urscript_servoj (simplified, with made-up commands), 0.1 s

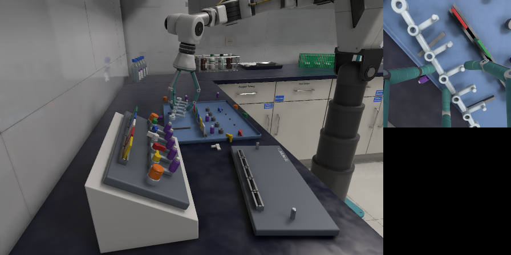R joints 77 33 -88 73 -109 75 118, 658 -148 54, 20 -4 -98, -25 96 -9, 53, tips 0 -30 199, 35 20 200, -25 12 198. Torso joints 441. Base. Camera 803 729 326, -20 -90 -38, -97 23 -2
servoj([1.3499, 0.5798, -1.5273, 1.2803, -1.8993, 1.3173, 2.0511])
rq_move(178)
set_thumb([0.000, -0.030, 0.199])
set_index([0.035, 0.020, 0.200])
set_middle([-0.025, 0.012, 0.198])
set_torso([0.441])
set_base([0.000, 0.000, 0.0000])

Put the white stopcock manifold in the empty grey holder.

servoj([1.4115, 0.5973, -1.5028, 1.3221, -1.8655, 1.3927, 2.0556])
rq_move(203)
set_thumb([0.000, -0.023, 0.197])
set_index([0.017, 0.010, 0.196])
set_middle([-0.016, 0.010, 0.196])
